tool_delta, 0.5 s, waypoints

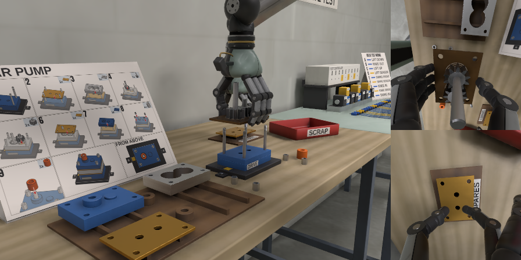R 136 217 1179, 0 100 -1, 74 0 -67, 24, tips 0 -22 145, 23 103 129, 0 20 147, -23 102 129. L 100 137 794, 0 100 0, -75 0 67, 78, tips 0 48 145, 23 -48 147, 0 -47 147, -23 -47 147. Base. Camera 287, 0 21 98, 100 1 0

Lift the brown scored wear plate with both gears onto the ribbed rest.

R499501500500500500500t500499500i500500500m500500500r500500500 L620443511500500500485t500468495i500518499m500518499r500517499 B500500500
